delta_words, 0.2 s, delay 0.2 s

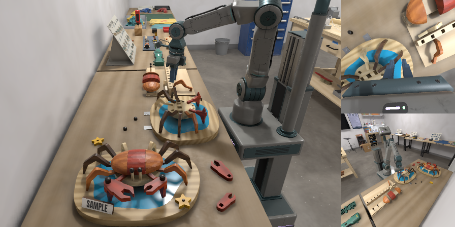R 13 458 1114, -10 99 3, 33 0 94, 20. Base. Camera 593, 0 50 86, 100 0 0

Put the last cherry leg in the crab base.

R right 36 down 8 away 76 tipaway 2 ccw 1 tipleft 4 B500500500
